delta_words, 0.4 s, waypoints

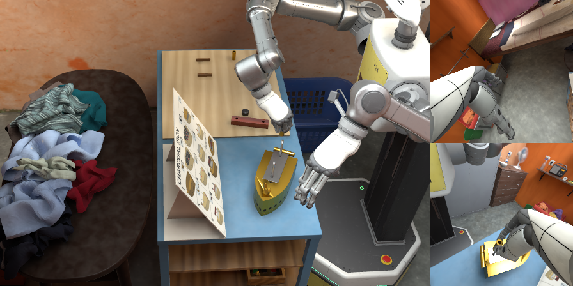R 260 1233 1307, 20 96 18, 60 2 -80, 2, tips 16 37 134, 19 62 136, 7 48 68, -11 47 61. L 272 980 853, 0 100 0, 72 0 70, 104, tips 9 10 133, 25 -112 135, 7 -113 135, -11 -113 131. Base. Camera 1446, 2 71 71, 100 -3 0

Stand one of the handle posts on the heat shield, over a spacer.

R right 3 near 16 tipaway 0 close 2t507520493i502480492m500500500r500500500 L right 0 B500500500
